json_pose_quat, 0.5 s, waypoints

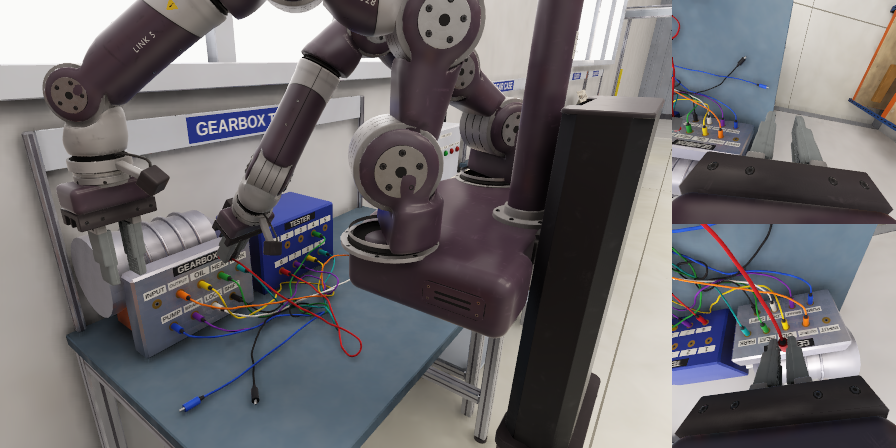R 424 187 1084, 59 0 -81, 1 100 0, 12. L 328 424 1176, 0 0 -100, -1 100 0, 25. Base. Camera -201 640 1431, 58 -73 -36, -79 -62 0
{"right": {"position": [0.424, 0.187, 1.084], "rotation": [0.311, 0.003, 0.951, -0.001], "gripper": 0.012}, "left": {"position": [0.328, 0.424, 1.176], "rotation": [0.002, 0.005, -1.000, 0.001], "gripper": 0.025}, "base": [0.000, 0.000, 0.000]}

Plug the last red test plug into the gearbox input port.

{"right": {"position": [0.424, 0.186, 1.084], "gripper": 0.000}, "left": {"position": [0.329, 0.424, 1.176], "rotation": [0.002, 0.005, -1.000, 0.000]}, "base": [0.001, 0.062, 0.001]}
